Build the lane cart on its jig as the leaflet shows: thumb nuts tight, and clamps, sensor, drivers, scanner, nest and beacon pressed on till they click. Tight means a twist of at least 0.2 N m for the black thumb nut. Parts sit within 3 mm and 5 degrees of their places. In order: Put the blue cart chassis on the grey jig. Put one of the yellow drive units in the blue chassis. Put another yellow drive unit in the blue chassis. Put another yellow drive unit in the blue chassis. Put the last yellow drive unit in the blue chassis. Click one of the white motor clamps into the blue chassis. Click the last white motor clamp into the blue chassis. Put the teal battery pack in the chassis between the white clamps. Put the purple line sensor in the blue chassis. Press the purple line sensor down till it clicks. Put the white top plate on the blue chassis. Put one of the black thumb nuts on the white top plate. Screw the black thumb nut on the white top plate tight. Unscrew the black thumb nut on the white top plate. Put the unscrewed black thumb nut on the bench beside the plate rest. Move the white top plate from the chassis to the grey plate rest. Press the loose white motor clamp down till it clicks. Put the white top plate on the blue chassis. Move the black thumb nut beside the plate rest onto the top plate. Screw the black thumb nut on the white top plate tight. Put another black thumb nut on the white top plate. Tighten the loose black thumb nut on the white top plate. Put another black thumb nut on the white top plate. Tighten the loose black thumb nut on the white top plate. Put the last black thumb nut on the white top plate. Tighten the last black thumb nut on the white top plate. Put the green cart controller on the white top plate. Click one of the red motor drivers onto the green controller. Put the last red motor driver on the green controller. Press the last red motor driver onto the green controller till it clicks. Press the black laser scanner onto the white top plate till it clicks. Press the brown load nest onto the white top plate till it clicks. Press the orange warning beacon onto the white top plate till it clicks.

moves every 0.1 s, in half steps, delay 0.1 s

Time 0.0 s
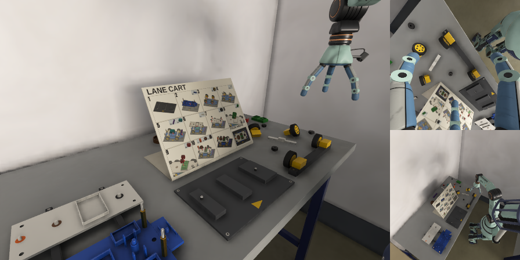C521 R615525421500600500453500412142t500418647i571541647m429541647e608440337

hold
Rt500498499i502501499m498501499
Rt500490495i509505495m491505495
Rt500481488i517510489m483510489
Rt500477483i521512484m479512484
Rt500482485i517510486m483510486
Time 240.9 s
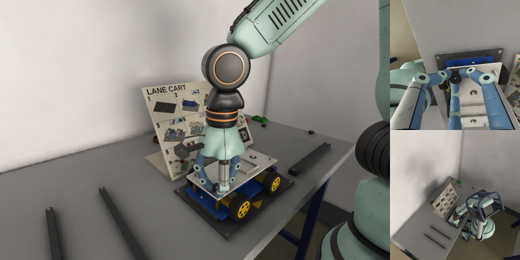C521 R513562341500600500493500600017t500484646i515509646m485509646e581446344

Rt500528482i464480470m536479469
R500496500i464479469m537479468
Rt500529481i463479468m537479467
Rt500529480i463479467m538478466
Rt500530480i462478466m538478465
Rt500530479i462478465m539478464
R500498500500474500500t500526484i466481472m535480472
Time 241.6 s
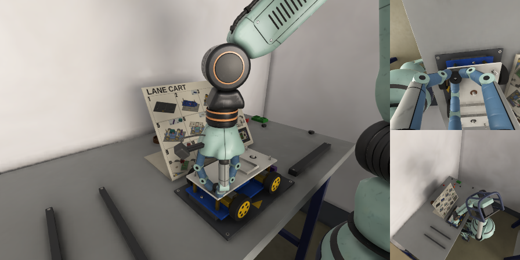C521 R513562341500600500493500600017t500484645i515509646m485509646e581446344

R500496500500432500500t500522487i471484478m530483478
R502496500500402500500t500519490i474486482m526485482
R502496500500392500500t500516492i477487485m524487485
R502498502500392500500t500515492i479488486m522488486
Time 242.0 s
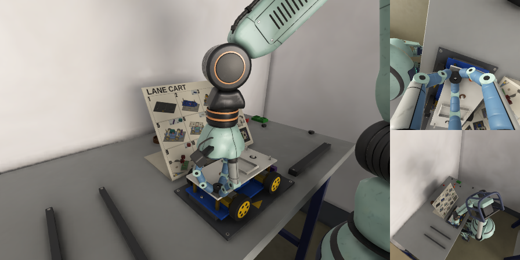C521 R514562341500600501434499575018t500484646i515509646m485509646e582446344

R502498502498394500500t500514493i480489488m521489488
R502496502500394498500t500514493i481490488m520490488
R502498502500390498500t500513494i481490489m519490489
R500498502500392500500m518490489
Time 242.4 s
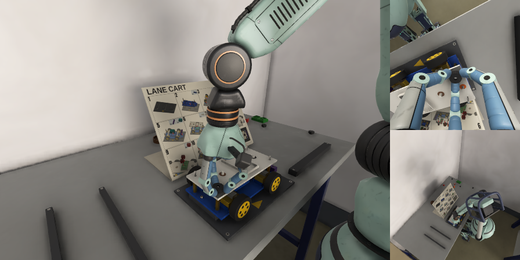C521 R514562342500600501401500514019t500484646i516509646m485509646e582446344

R500496502500390500500t500512494i482490490m518490490
R500498502500390500500i482491490m517490490
R500498502500392498500
R499496504500392498500t500512494
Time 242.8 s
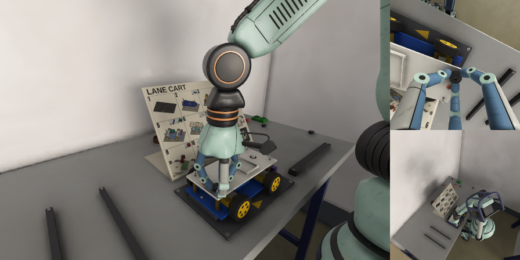C521 R513562342500600500422500437019t500484646i516509646m485509647e582446344

R499498504500390500500
R500498502500392500500
R500498502500390500500
R500498502500392500500
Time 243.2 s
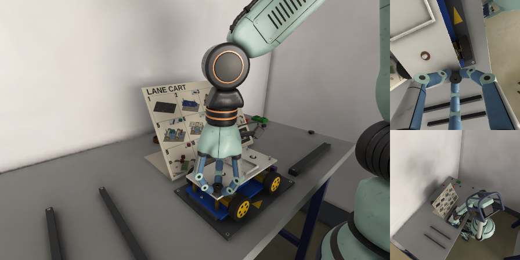C521 R513562342500600500494500400019t500484646i515510646m485509647e581446344

R498496500500394500500
R498498500500394500500
R498498500500390500500
R498496500500390500500
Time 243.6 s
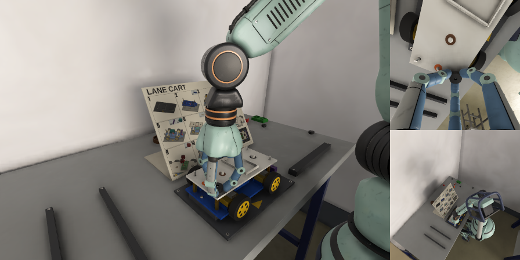C521 R513562342500600500568500427019t500484646i515510646m484509647e581446344

R498498500500392500500
R500498500500416500500
R500498500500460500500
Rt500511495i484490490m518491490
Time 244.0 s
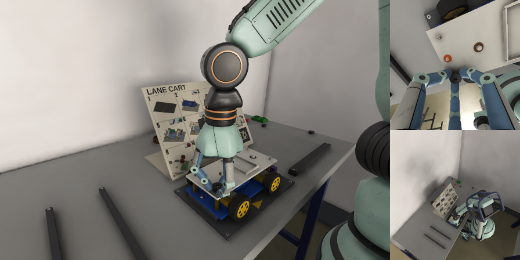C521 R513562342500600500599500486019t500484646i515510646m484509647e581446344

hold
hold
R500498500500504500500t500506498i491495496m509495496
R500498500500508500500t500501500i500501500m500499500
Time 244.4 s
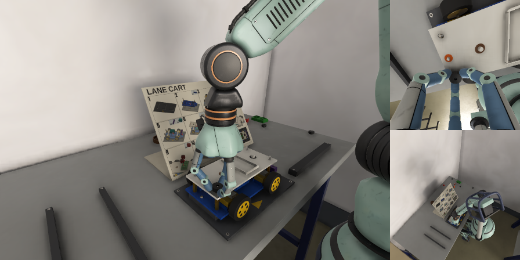C521 R513562342500600500599500487019t500484646i515509646m485509647e581446344

R500498500500514500500t500498500i502502500m498501500
R500498500500524500500t500496500i503502500m496502500
R500498502502560500500t500496499i503502499m496502499
R500500502502598500500i502502500
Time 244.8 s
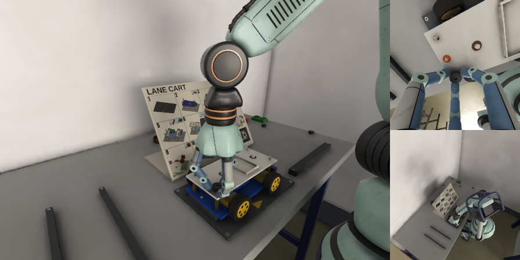C521 R513561342500600500596500471025t500480646i518511647m482511647e581446344

R502500500500616500500t500497500i502501500m498501500
R502500500500616500500
R502500502500618500500
R502500502500618500500
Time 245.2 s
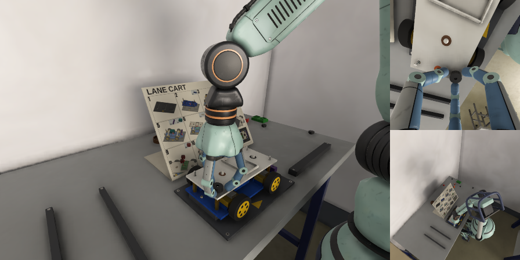C521 R513561342500600500541500409031t500477646i520512646m479512647e581446344

R502500500500620500500
R502500498500620500500
R502500498500616500500
R502500500500618500500
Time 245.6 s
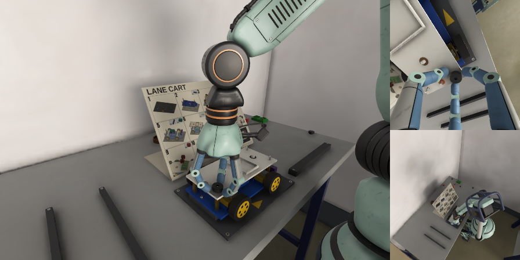C521 R513561342500600500454500411031t500477646i520512646m479512647e582446344

R500500500500616500500
R500500498500618500500
R500500498500618500500
R500500498502618500500
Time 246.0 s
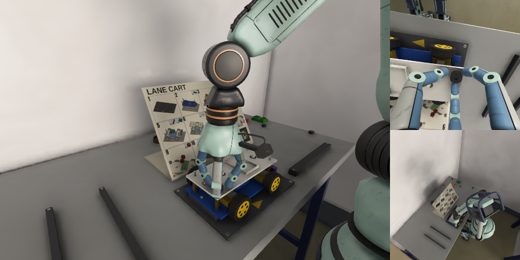C521 R514561342500600500402500480031t500477646i520512646m479512647e582446344

R500500498502618500500
R500500498500618502500
R500500498500618502500
R498500498500616500500
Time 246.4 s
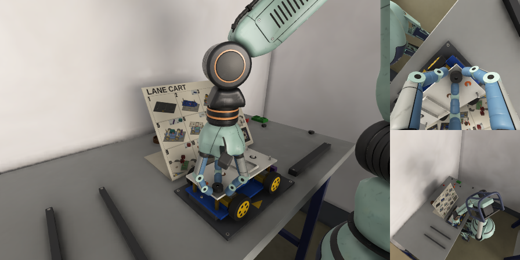C521 R514561342500600500423500564031t500477646i520512646m479512647e582446344

R496500497500616500500
R498500500500618500500
R500500500500620502500
R498500500500618502500
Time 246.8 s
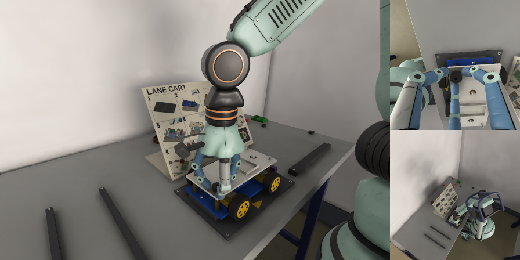C521 R513561341500600500500500600031t500477646i520512646m479512647e581446344

R498500500500618500500
R498500502500620500500
R498500502502616500500
R500500502500608500500
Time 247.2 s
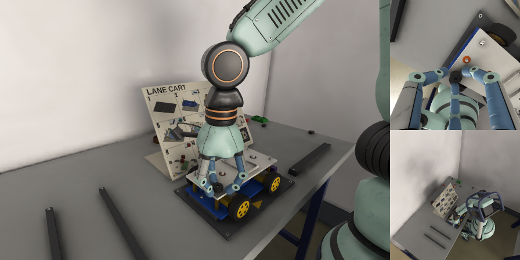C521 R513561341500600500585500553031t500477646i520512646m479512647e581446344

R500500500500566500500
R500500500500522500500
R500500500500504500500
hold
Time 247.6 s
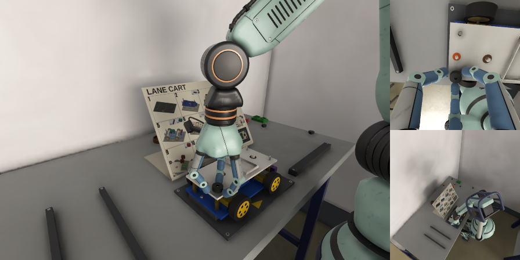C521 R513561341500600500597500525031t500477646i520512646m479512647e581446344

Rt500504500i496497500m505497500
R500500500500496500500
R500500500500492500500t500504500i496497500m505497500
R500500500500490500500t500504500i496497500m505497500
R500500500500490500500t500504501i499500500m501500500
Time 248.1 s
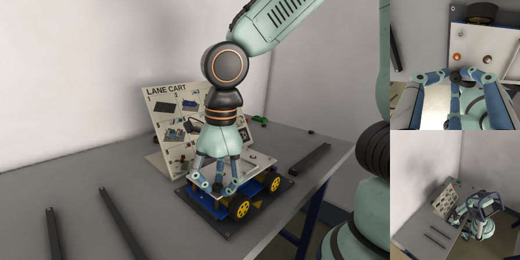C521 R513561342500600500596500528023t500481646i517510647m483510647e581446344

R500500500500488500500t500504500i500500499
R500500500500476500500t500502499i494497498m507497497
R500502498500440500500t500507496i488492494m514493493
R502500498500404500500t500511494i483489491m519490490
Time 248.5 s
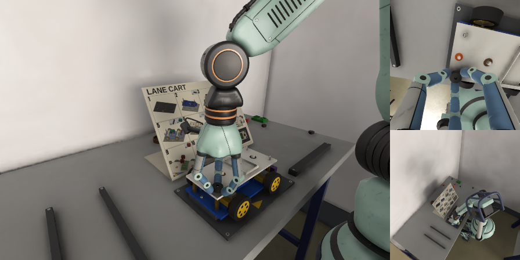C521 R513561342500600500592500540021t500483647i517510647m483509647e581446344

R500500498500388500500t500512494i483489490m519490490
R500500498500382500500
R502500500500384500500
R502500500500382500500
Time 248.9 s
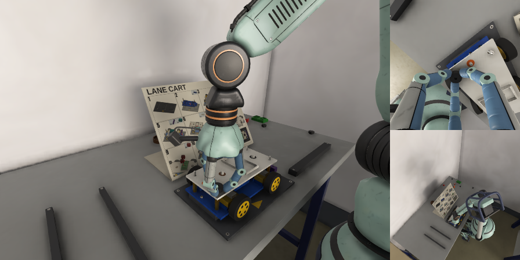C521 R513561341500600500537500593019t500484646i516509646m485509647e582446344

R502500500500382500500
R502500500500382500500
R502498500500382498500
R502498500500384498500
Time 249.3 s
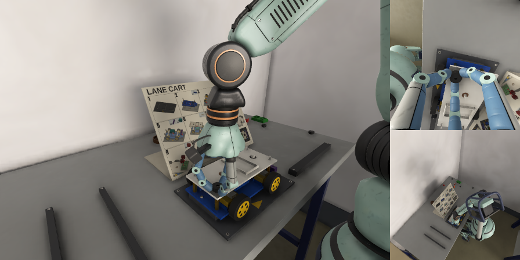C521 R513561341499600500451499587019t500484646i516509646m485508647e582446344

R500500500500382500500
R500500502500384500500
R500498502500384498500
R500500502500384498500
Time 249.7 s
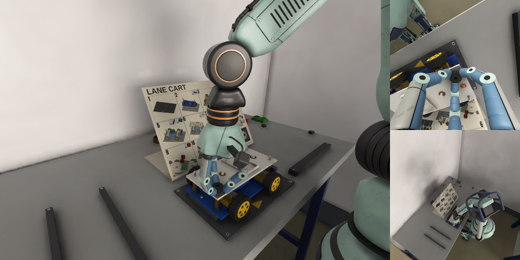C521 R514561342499600501401499517019t500484646i516509646m485508647e582446344

R500500502498384500500
R500498502500384500500
R500500502500386500500
R500500502500384498500
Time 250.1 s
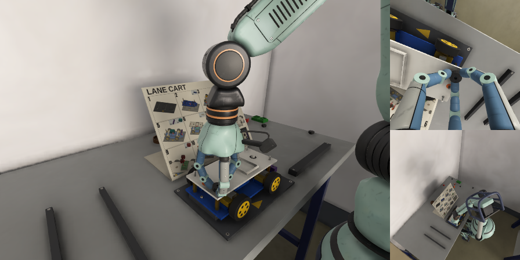C521 R513561342500600500424500435019t500484646i516509646m485508647e582446344

R500498502500382498500
R500498502500384500500
R498500502500384500500
R498500502500384500500
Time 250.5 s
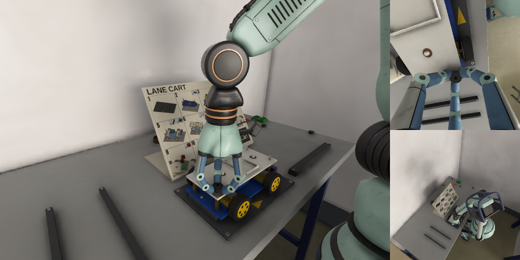C521 R513561342500600500503500400019t500484646i516509646m485509647e582446344

R500498500500382500500
R500498500500384500500
R498500500500382500500
R498500500500390500500
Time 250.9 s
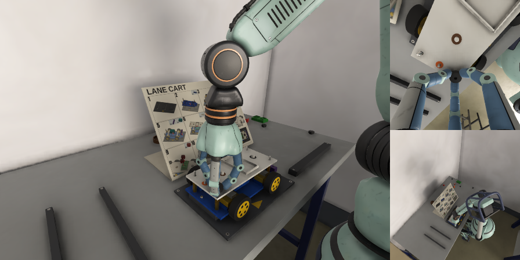C521 R513561342500600500579500438019t500484646i516509646m485508647e581446344

R500498500500434500500
R500500500500476500500
hold
hold
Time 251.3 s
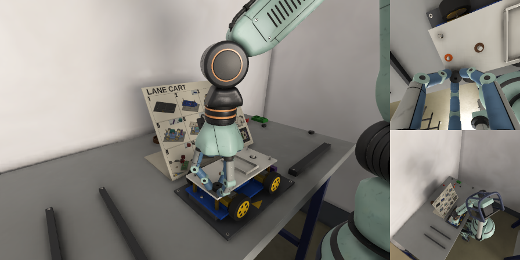C521 R513561342500600500599500486019t500484646i516509646m485508647e581446344

R500498500500504500500t500509496i487493494m514494493
R500500500500508500500t500503499i495498498m505498498
R500500502500512500500t500499500i501501500m499500500
R500500502502524500500t500497500i502502500m497501500
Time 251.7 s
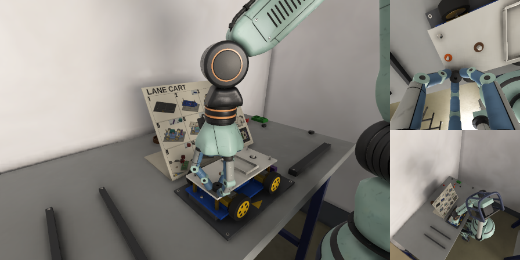C521 R513561342500600500599500483019t500483646i516509647m485509647e581446344

R500500502502560500500t500495500i504502500m496502500
R500500500500596500500t500494500i505503500m495502499
R502500500500612500500i503501500
R502500502500618500500m498501499
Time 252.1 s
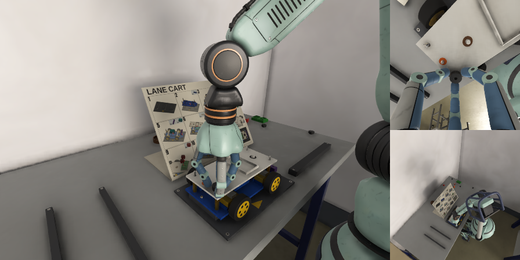C521 R513561342500600500575500434031t500477646i521512647m480511647e581446344

R502500502500616500500
R502500500500618500500m501500500
R502500500500618500500
R502500500500618500500
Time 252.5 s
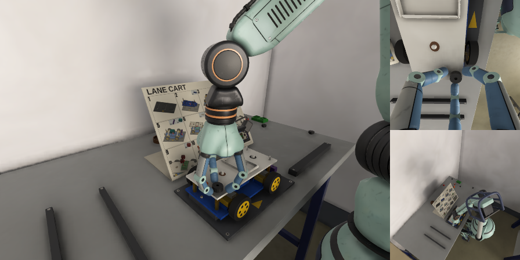C521 R513561342500600500498500400032t500476646i521512647m479512646e582446344

R502500498500620500500
R502500498502618500500
R500500498502618500500
R500500498500616500500
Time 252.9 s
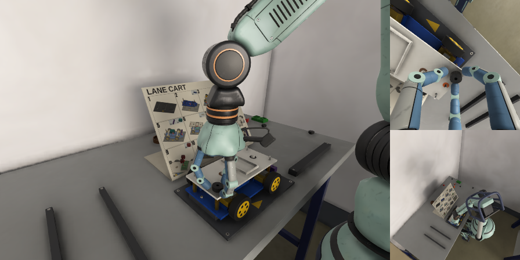C521 R514561342500600501427500432032t500476646i521512647m479512646e582446344

R500500498500618502500
R500500498500618502500
R500500498500618500500
R498500500500618500500
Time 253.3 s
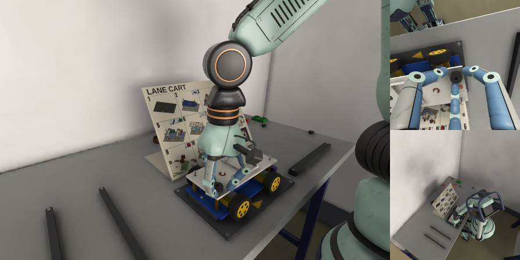C521 R514561342500600501401500513032t500476646i521512647m479512646e582445344

R498500500500618500500
R498500498500618502500
R498500498500616502500
R498500500500616500500
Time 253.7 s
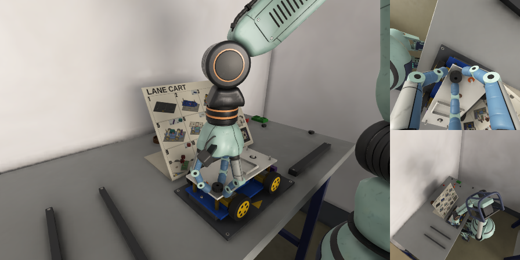C521 R513561341500600500448500586032t500476646i521512647m479512646e582446344

R498500500500616500500
R498500500500618500500
R500500500500616500500
R500500502500618500500
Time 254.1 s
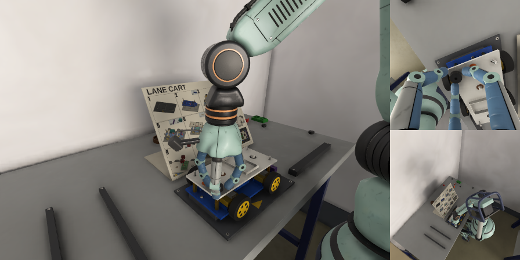C521 R513561341500600500533500594032t500476646i521512647m479512646e582446344

R500500502502618500500
R498500502502608500500
R498500500500570500500
R500500500
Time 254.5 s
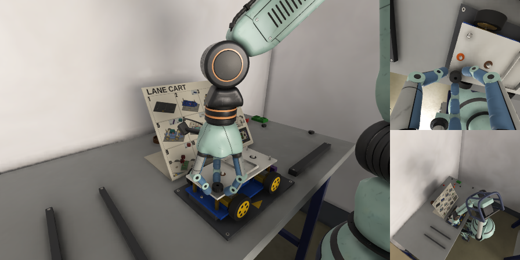C521 R513561342500600500593500536032t500476646i521512647m479512646e581446344

hold
R500500500500500500500
hold
Rt500505500i495498500m504498500
R500500500500496500500
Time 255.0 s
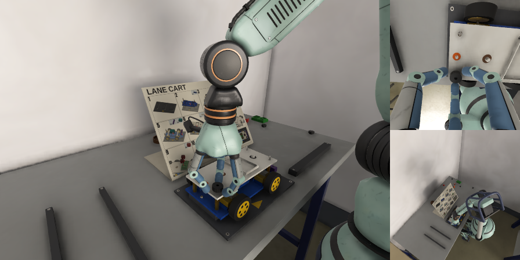C521 R513561342500600500597500525032t500476646i521512647m479512646e581446344

R500500500500492500500t500505500i495497500m504498500
R500500500500490500500t500505500i495497500m504497500
R500500500500490500500t500505500i499499500m504497500
R500500500500488500500t500505500m500500499
